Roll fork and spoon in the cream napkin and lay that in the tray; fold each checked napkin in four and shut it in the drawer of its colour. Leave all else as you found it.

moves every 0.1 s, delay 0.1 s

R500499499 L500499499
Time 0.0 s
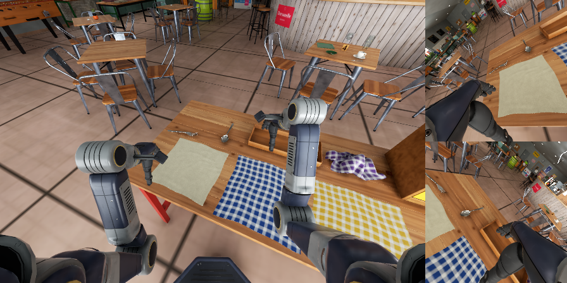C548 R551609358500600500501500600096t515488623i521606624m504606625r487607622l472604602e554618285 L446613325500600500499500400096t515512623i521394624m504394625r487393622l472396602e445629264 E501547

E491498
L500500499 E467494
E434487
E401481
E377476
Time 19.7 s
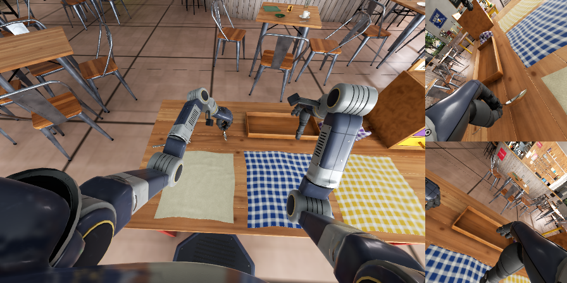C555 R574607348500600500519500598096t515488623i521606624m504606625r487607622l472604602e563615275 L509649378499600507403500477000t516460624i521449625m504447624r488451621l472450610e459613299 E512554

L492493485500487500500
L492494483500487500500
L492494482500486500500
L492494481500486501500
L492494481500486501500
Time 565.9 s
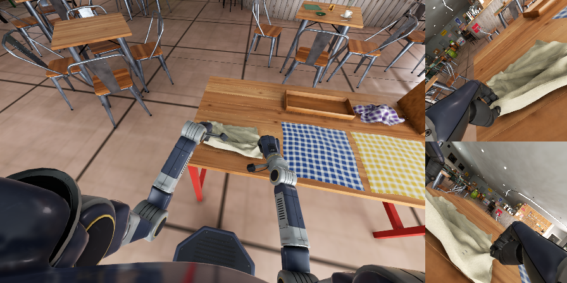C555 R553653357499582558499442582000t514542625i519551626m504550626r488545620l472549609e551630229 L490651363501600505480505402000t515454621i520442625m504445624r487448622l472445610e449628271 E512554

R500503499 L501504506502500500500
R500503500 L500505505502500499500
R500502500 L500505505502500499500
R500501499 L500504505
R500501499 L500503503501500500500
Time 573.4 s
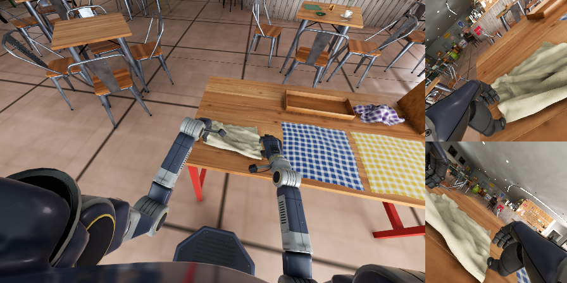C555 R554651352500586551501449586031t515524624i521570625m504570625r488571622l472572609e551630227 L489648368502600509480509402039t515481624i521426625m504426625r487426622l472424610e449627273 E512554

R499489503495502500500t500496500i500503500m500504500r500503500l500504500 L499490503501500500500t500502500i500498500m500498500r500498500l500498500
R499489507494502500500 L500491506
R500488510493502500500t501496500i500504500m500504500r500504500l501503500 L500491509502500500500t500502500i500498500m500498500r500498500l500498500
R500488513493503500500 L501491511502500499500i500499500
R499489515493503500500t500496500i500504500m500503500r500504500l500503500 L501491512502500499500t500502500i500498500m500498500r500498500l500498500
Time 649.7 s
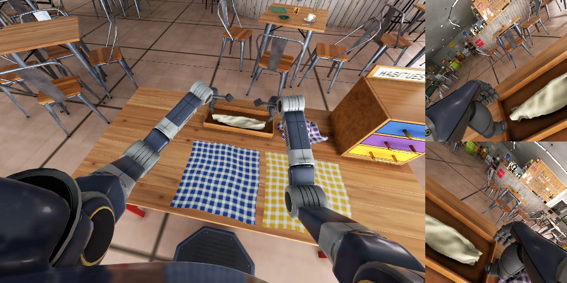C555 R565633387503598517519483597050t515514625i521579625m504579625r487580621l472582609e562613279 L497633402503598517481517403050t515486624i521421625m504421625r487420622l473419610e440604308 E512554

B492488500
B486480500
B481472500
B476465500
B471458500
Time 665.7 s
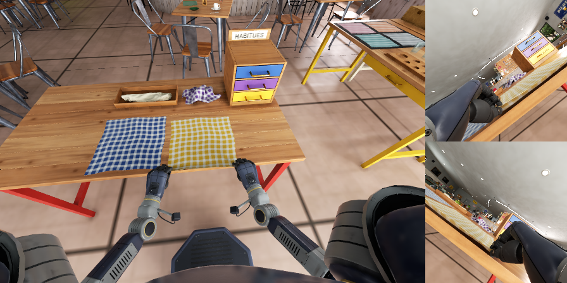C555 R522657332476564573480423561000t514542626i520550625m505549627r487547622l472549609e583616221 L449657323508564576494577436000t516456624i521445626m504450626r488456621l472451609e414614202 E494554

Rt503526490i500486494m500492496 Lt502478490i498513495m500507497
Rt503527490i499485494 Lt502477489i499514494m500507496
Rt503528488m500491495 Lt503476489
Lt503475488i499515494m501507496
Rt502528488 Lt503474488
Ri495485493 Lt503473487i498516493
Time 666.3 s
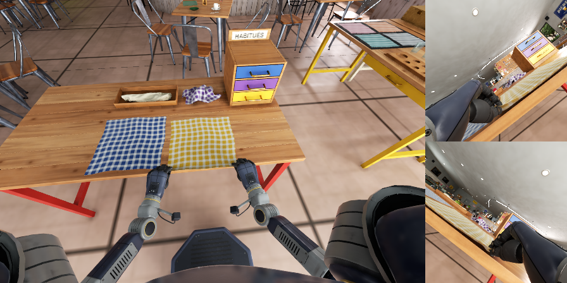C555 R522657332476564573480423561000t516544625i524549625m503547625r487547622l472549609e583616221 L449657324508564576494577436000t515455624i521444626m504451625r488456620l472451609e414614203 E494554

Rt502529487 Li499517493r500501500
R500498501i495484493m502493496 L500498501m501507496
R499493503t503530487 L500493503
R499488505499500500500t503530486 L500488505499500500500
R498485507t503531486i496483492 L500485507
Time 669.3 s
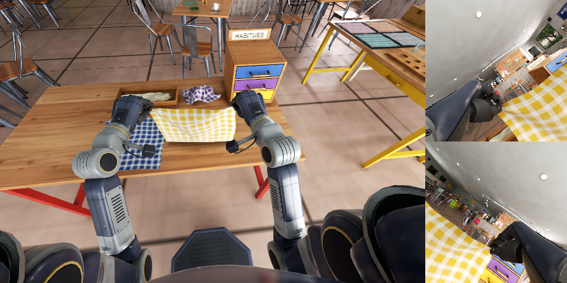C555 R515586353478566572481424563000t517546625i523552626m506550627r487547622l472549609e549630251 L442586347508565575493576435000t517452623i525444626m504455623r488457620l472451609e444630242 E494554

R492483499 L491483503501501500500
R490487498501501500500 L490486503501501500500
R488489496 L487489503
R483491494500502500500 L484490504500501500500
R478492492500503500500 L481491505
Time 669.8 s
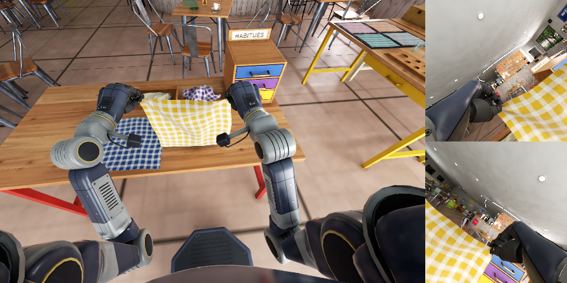C555 R508579352479565573483424562000t517546625i523552626m506550627r487547622l472549609e548629259 L435579349510565576492576436000t517452623i525444626m504455623r488457620l472451609e442628253 E494554

R473493491500503500500 L476492505500501500500
R470493489500503500500 L472493505500502500500
R467492487500504499500 L470493505500502500500
R465493485499504499500 L468493504500502500500
R463494485499504500500 L467493505499502500500
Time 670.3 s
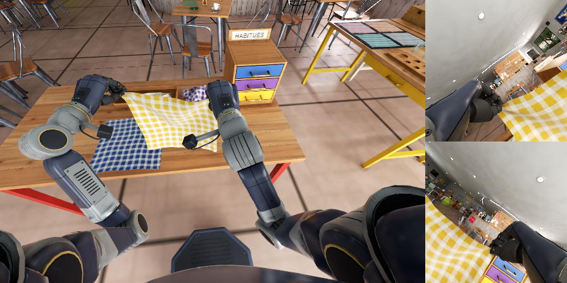C555 R492576346485565574487424564000t517546625i523552626m506550627r487547622l472549609e542627269 L420575352512565575490576436000t517452623i525444626m504455623r488457620l472451609e435625263 E494554

R462494485499504500500 L466494505499502500500
R463494484500504500500 L466494505
R463494484500505500500 L467495504500502500500
R464495484499505500500e471484518 L468495503
R466495485499504500500 L470495503499501500500
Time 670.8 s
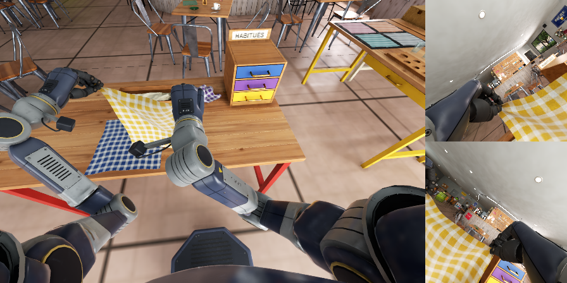C555 R472573337491566574493425566000t517546625i523553626m506550627r487547622l472549609e527620279 L402572355515566574487575435000t517451623i525444626m504455623r488457620l472451609e426619273 E494554

R469496487499503500500 L473496504499502501500
R473496488499503500500 L476496503
R477496490500503500500 L480496502500501500500
R482497492t502529486 L485497501
R489498494500501500500 L490498501
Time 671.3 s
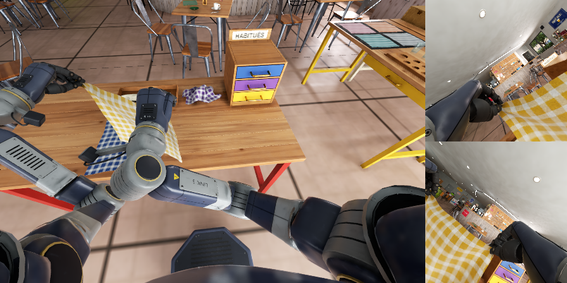C555 R457571332495567574496425566000t517546625i523553626m506550627r487547622l472549609e515613281 L389571357517567573486575435000t517451623i525444626m504455623r488457620l472451609e418613277 E494554

R496499497 L497498500
hold
hold
R502499499
L501499499
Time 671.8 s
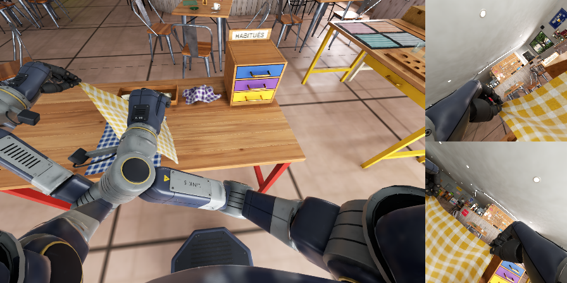C555 R456571331496567574496426567000t517546625i523553626m506550627r487547622l472549609e514613281 L388571357517567573486575435000t517451623i525444626m504455623r488457620l472451609e417612277 E494554

hold
R502499499
hold
hold
L502499499
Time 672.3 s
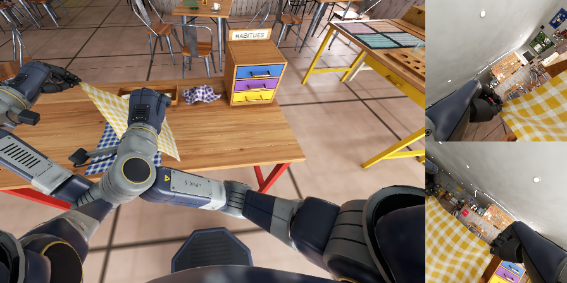C555 R456571331496567574496426567000t517546625i523553626m506550627r487547622l472549609e514613281 L388571357517567573486575435000t517451623i525444626m504455623r488457620l472451609e417612277 E494554

hold
hold
hold
hold
hold
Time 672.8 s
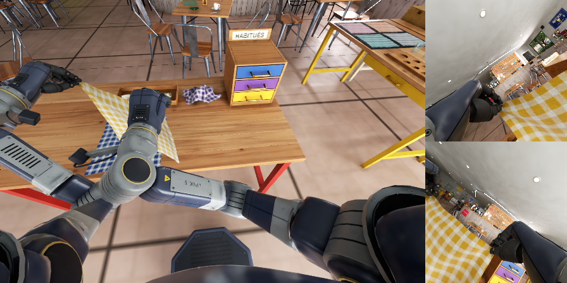C555 R456571331496567574496426567000t517546625i523553626m506550627r487547622l472549609e514613281 L388571357517567573486575435000t517451623i525444626m504455623r488457620l472451609e417612277 E494554

hold
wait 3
B500501499
B499504494
B497510486
B495517477
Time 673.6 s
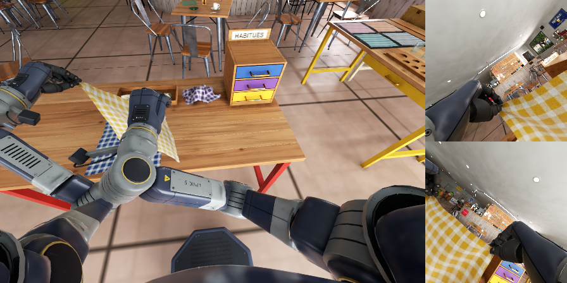C555 R456571331496567574496426567000t517547625i523553626m506550627r487547622l472549609e513613281 L388571357517567573486574435000t517451623i525444626m504455623r488457620l472451609e417612277 E494554

B494523468
B493529459
B491535451
R501500499 B490540444
B489544438
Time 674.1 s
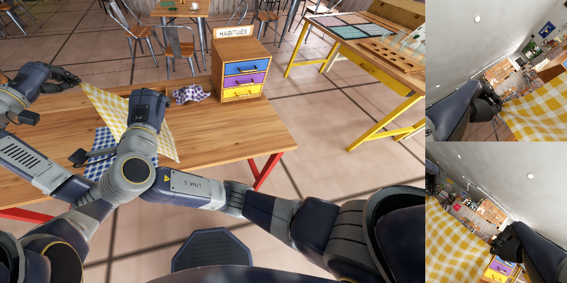C555 R456571331496567574496426567000t517547625i523554627m506550627r487547622l472549609e513613280 L388571357517567573486575435000t517451623i525444626m504455623r488457620l472451609e416612278 E494554

B489548433
B488551428
B488554424
B488557421
B487558419
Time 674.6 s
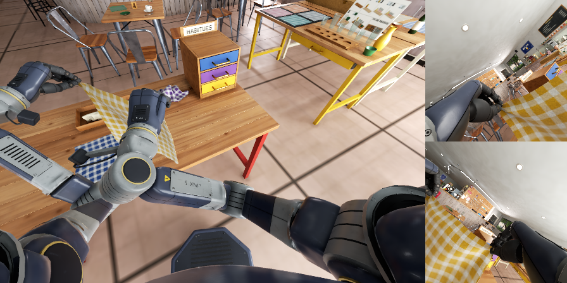C555 R456571331496567574496426567000t517547625i523554627m507550627r487547622l472549609e512613280 L388571357517567573486575435000t517450623i525444626m504455623r488457620l472451609e416612279 E494554

B487558418
B487558419
B488557420
B488556423
B488553426
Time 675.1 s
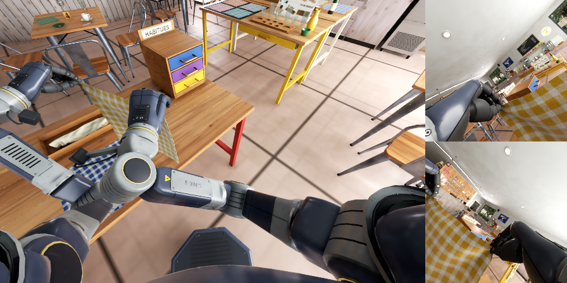C555 R456571331496567574496425567000t517547625i523554627m507550627r487547622l472549609e513613280 L388571358517567573486575435000t516450623i525444626m504455623r488457620l472451609e416612279 E494554

B488550430
B489546435
B490542441
B491537448
B492532455
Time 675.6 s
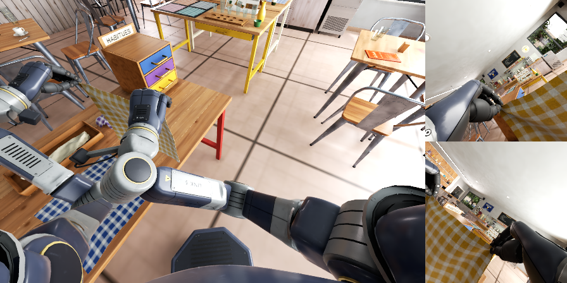C555 R456571331496567574496426567000t517547625i523554627m507550627r487547622l472549609e514613281 L388571358517567573486575435000t516450623i525444626m504454623r488457620l472451609e417612279 E494554

B493526463
B495520472
B496513481
B498507490
hold
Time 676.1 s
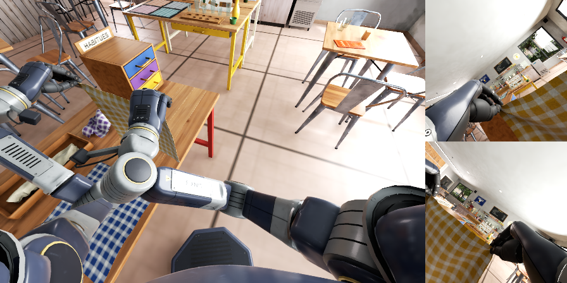C555 R457571331496567574496426567000t517547624i523554627m507550627r487547622l472549609e515613281 L389571357517567573486575435000t516450623i525445626m504454623r488457620l472451609e418612278 E494554

hold
hold
hold
hold
hold
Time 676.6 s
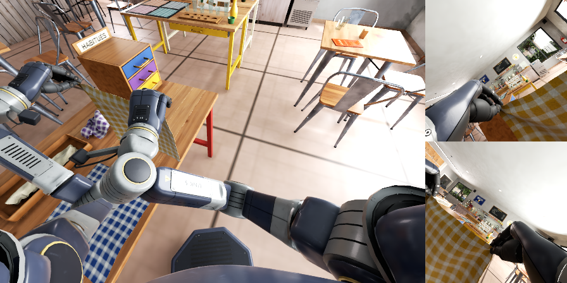C555 R456571331496567574496426567000t517547624i523554627m507550627r487547622l472549609e514613281 L388571357517567573486575435000t516450623i525445626m504454623r488457620l472451609e417612277 E494554

hold
hold
hold
hold
hold
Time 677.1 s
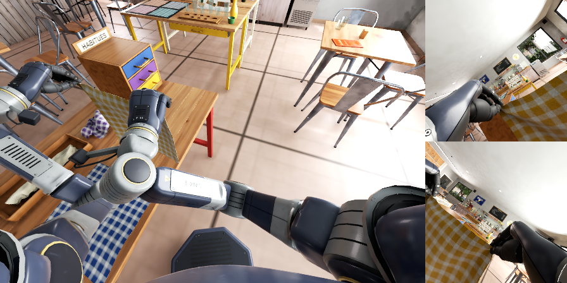C555 R456571331496567574496426567000t517547624i523554627m507550627r487547622l472549609e514613281 L388571357517567573486575435000t516450623i525445626m504454623r488457620l472451609e417612277 E494554

hold
hold
L502499499
hold
hold
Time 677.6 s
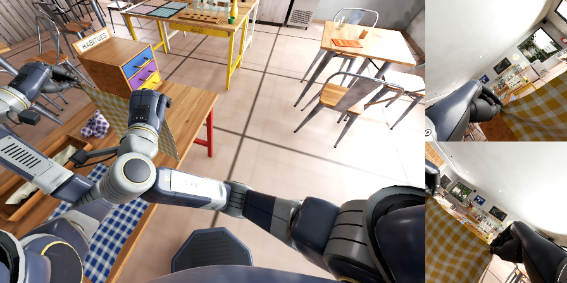C555 R456571331496567574496426567000t517547624i523554627m507550627r487547622l472549609e514613281 L388571357517567573486575435000t516450623i525445626m504454623r488457620l472451609e418612277 E494554

hold
hold
hold
hold
hold
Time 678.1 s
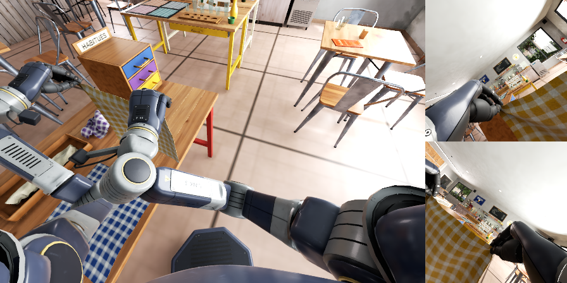C555 R456571331496567574496426567000t517547624i523554627m507551627r487547622l472549609e514613281 L388571357517567573486575435000t516450623i525445626m504454623r488457620l472451609e418612277 E494554

hold
hold
hold
hold
hold
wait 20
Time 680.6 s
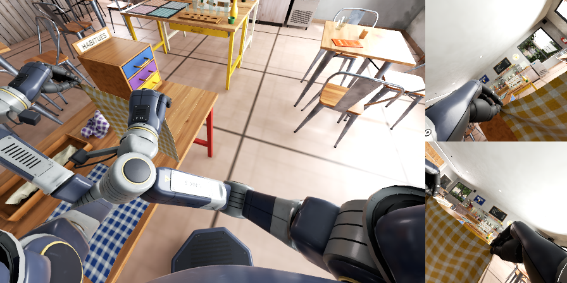C555 R456571331496567574496426567000t516547624i523554627m507551627r487547622l472549609e514613281 L388571357517567573486575435000t516450623i525445626m504454623r488457620l472451609e418612277 E494554

hold
hold
Rm498487493
hold
hold
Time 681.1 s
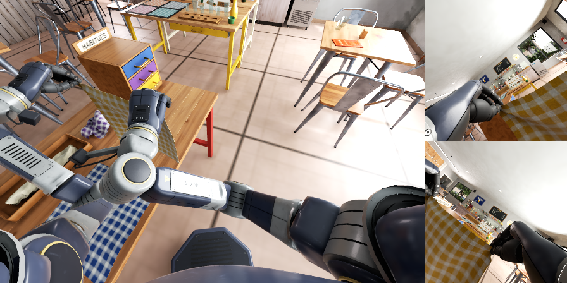C555 R456571331496567574496426567000t515547624i523553627m503549626r487547622l472549609e514613281 L388571357517567573486575435000t516450623i525445626m504454623r488457620l472451609e418612277 E494554

hold
Rm502491495
hold
hold
hold
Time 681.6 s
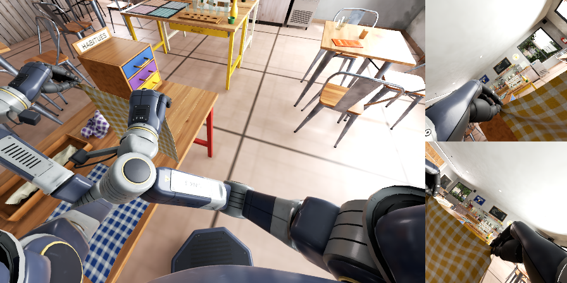C555 R456571331496567574496426567000t515548624i523553627m503546625r487547622l472549609e514613281 L388571357517567573486575435000t516450623i525445626m504454623r488457620l472451609e418612277 E494554

hold
hold
hold
hold
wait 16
R501503500 L501503500
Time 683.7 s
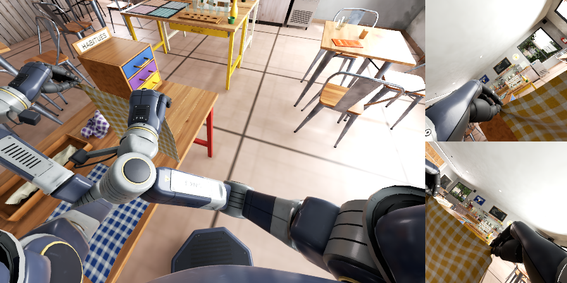C555 R456571331496567574496426567000t515548624i523554627m503546625r487547622l472549609e514613281 L388571357517567573486575435000t516450623i525445626m504454623r488457620l472451609e418612277 E494554

R501507502 L500507501
R500510503499500500500 L499511503499500500500
R500512503 L499512503
R501512504499500500500 L500513503499500501500
R501512504 L501512504
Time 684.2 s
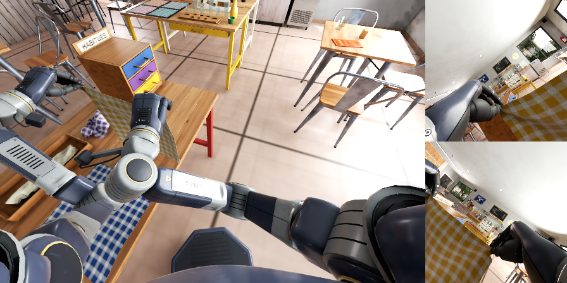C555 R456576333496568574496426568000t515548624i523554627m503546625r487547622l472549609e517615280 L388576359517567572486574434000t516450623i525445626m504454623r488457620l472451609e419614276 E494554

R503511505499500500500 L502512505499500501500
R504511506 L504511506
R505510509499500500500 L505510508499500500500
R506511510498500500500 L505510510498500500500
R506511511 L506511511
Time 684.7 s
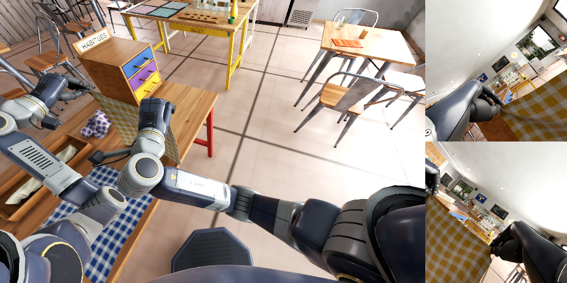C555 R457583337496569572496428569000t515548624i523554627m503546625r487547622l472549609e521617279 L389583363516569570485572433000t516450623i525445626m504454623r488457620l472451609e421615275 E494554

R506512512498500500500 L506512512499500501500
R506513513 L507513512498500501500
R507515513498500500500 L507514513498500501500
R508516514498500500500 L507515515498500501500
R508516515498500500500 L508516517498500501500
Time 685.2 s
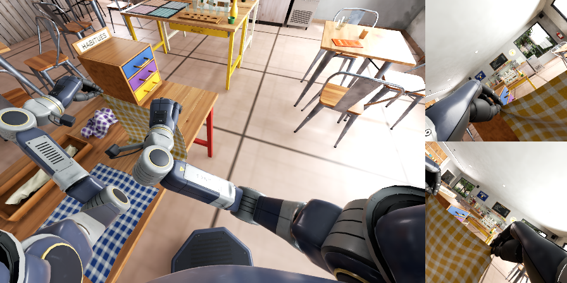C555 R460590344496572569496430572000t515548624i523554627m503546625r487547622l472549609e526620278 L391591370516572568484570430000t516450623i525445626m504454623r488457620l472451609e423616276 E494554

R508516517498500500500 L508516517498500501500
R509517518497500500500 L508517517498500501500
R509518517 L509517518498500500500
R508517517498500501500 L509516517498499500500
R508516517498500501500 L508515516498499501500
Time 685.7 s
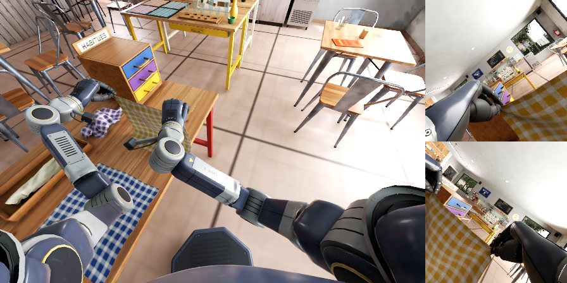C555 R464600354497575566496434575000t516548624i523554627m503546625r487547622l472549609e530622277 L395601380516575564484566427000t516450623i525445626m504454623r488457620l472451609e425615278 E494554

R507515516498500500500 L507515516498500501500
R507515515498500500500 L508514516498500501500
R507515516498499500500 L508514516498500501500
R508515516498500500500 L508514516498500501500
R508515516498500500500 L508515516498500501500
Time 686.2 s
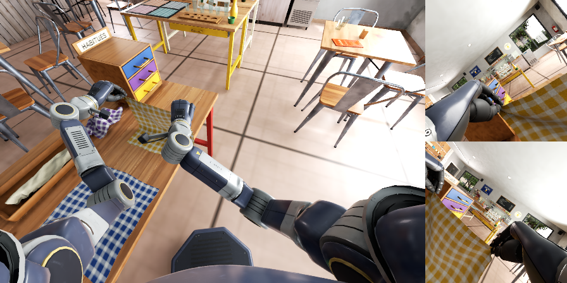C555 R467609364496578563495437577000t516548624i523554627m503546625r487547622l472549609e533622278 L399610389514578561483563424000t516450623i525445626m504454623r488457620l472451609e426613281 E494554

R508515516497500500500 L508515516498500501500
R508515517 L508515516498500501500
R507513516498500500500 L507513515498500501500
R507513515498500500500 L507512514
R507511513498500500500 L507511513499499501500
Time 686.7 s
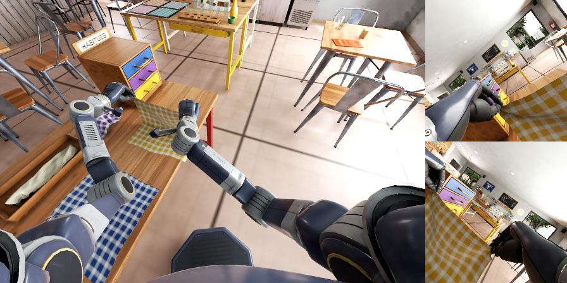C555 R470618373497580559495441580000t516548624i523554627m503546625r487547622l472549609e534622279 L402618399514580558482559422000t516450623i525445626m504454623r488457620l472451609e426610285 E494554

R507510511 L506510511498499500500
R505508508499500500500 L505508509
R504506506 L504505507
R502503503 L503502503500500501500
hold
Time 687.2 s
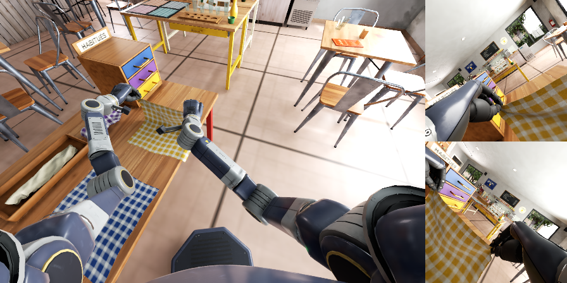C555 R472623378497582557495442582000t516548624i523554627m503546625r487547622l472549609e535621280 L404623404513582556482558420000t516450622i525445626m504454623r488457620l472451609e426607288 E494554

hold
hold
hold
hold
hold
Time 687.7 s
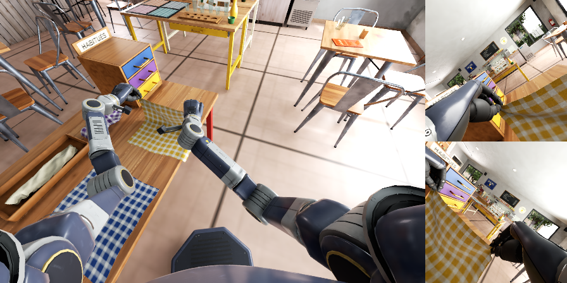C555 R472623378497582558495442582000t516548624i523554627m503546625r487547622l472549609e535621280 L404623404513582556482558420000t516450622i525445626m504454623r488457620l472451609e426607288 E494554

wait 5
R500501494 L500501493
R499504488 L498504487
R498506482 L497506483
R497507480 L496506481
R497508480 L496508479
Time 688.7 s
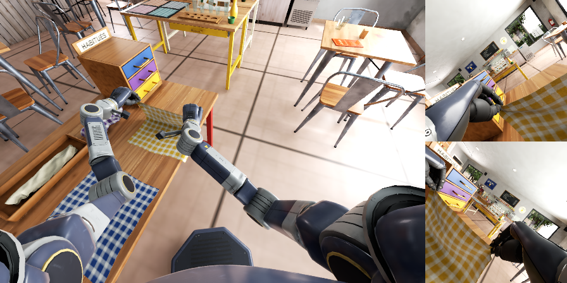C555 R471626372497582558495442582000t516548624i523554627m503546625r487547622l472549609e536623276 L403626398513582556482558420000t516450622i525445626m504454623r488457620l472451609e427612283 E494554

R496509480 L496509479
R496510480 L496510480
R496510481 L495509481
R496510483 L495510482
R495511484 L495511483
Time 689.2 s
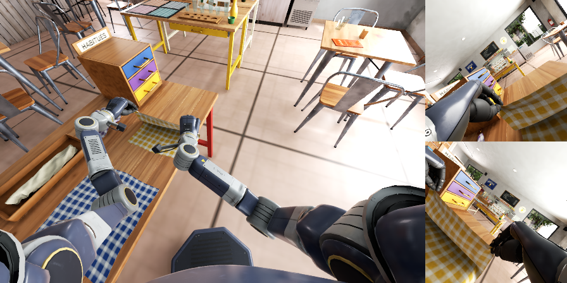C555 R469631362497582558495442581000t516548624i523554627m503546625r487547622l472549609e537626271 L400631388513582556482558420000t516450622i525445626m504454623r488457620l472451609e428617276 E494554

R495513484 L495512484
R495514483 L495512485
R495514483 L495513485501500500500
R496514485501500500500 L495514484
R496514486 L495514485
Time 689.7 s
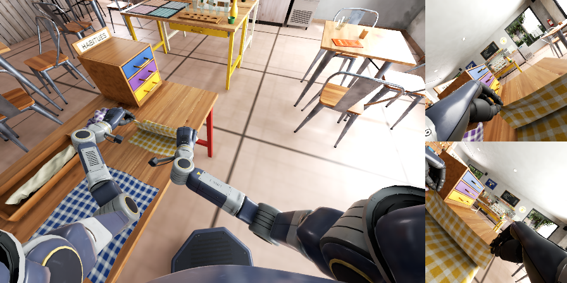C555 R466639354497581558495442581000t516548624i523554627m503546625r487547622l472549609e539627267 L397639379513581557482558421000t516450622i525445626m504454623r488457620l472451609e429621270 E494554

R496514486 L496513487501500499500
R497513487501500500500 L496513487
R497514487 L495514486501500500500
R496515487501500500500 L495514487
R497515488501500500500 L496515487501500500500
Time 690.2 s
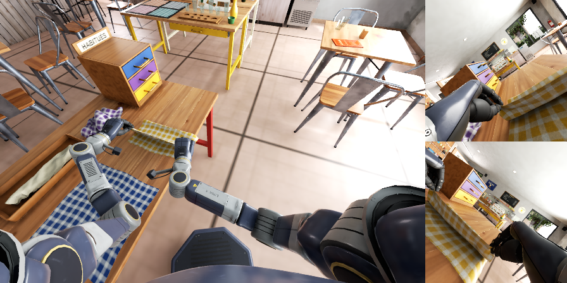C555 R463647347497580560495440580000t516548624i523554627m503546625r487547622l472549609e539628264 L394647373513580558483560422000t516450622i525445626m504454623r488457620l472451609e430623266 E494554

R497514489501500500500 L497514488502500500500
R498513490502500500500 L497512489
R498511492 L497510491501500500500
R499508494 L498507493
R500504496 L500503496
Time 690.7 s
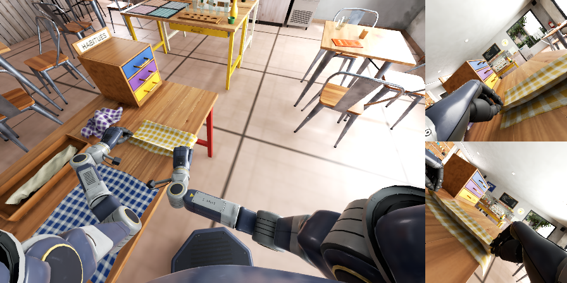C555 R461653343497579561495439579000t516548624i523554627m503546625r487547622l472549609e539628263 L392654368514579560483562423000t516450622i525445626m504454623r488457620l472451609e431624263 E494554

hold
R501499499 L501499499
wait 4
R500499500
hold
hold
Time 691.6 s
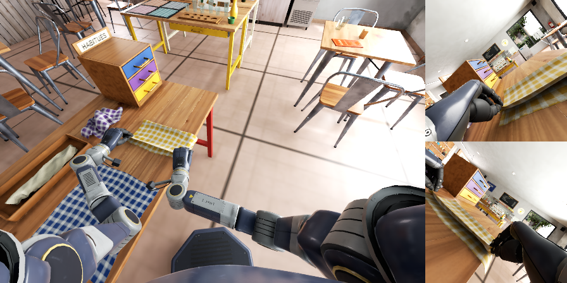C555 R461654342497579561495439579000t516548624i523554627m503546625r487547622l472549609e539628264 L392654367513579560483561423000t516450622i525445626m504454623r488457620l472451609e431624263 E494554

hold
R501501499501500500500 L501501499501500500500
R501502498 L501502498
R501503498501500501500 L500502498501500500500
R501502498502500501500t503527487 L500502498r500499500
R501501498501500500500t502518491i497484493m502497497r500503500l500503501 L501501498501500500500t501487493i496512495m501500500r500496500l500497500
